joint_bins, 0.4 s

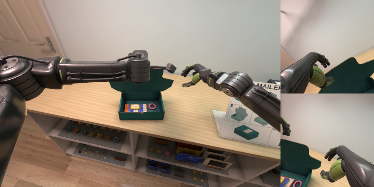R joints 54 58 -47 110 42 -46 64, 594 -215 1109, 43 44 -79, 90 -12 42, 41, tips 15 19 125, 24 75 125, 6 74 125, -10 40 66, -21 39 59. L joints 101 16 -96 97 28 -80 91, 613 -11 1161, 56 0 -83, -83 0 -56, 37, tips 15 -21 124, 23 -73 125, 6 -73 125, -10 -40 66, -22 -39 59. Torso joints 472. Base. Head 0 41. Camera 108 -2 1448, 75 0 -66, 0 -100 0

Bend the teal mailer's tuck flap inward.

128 128 128 128 128 128 128 108 128 128 128 128 128 128 128 128 128 128 128 128 128 128 128 116 125 123 113 116 140 130 64 128 125 128 128 130 128 128 130 128 128 128 129 128 128 129 128 128 128 128 128 128
